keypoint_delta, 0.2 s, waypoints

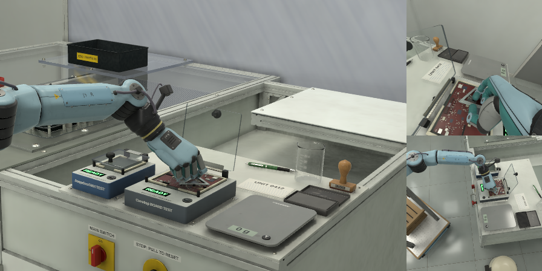R -8 549 1470, 23 90 38, 81 4 -58, 3, tips 17 32 107, 19 57 108, 7 44 65, -10 42 57, -22 41 51. Camera 605, 1 29 96, 100 -4 0

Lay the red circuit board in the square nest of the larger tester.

R499474498493500505507501495t500495501i499507500m500500506r500499505l501499504
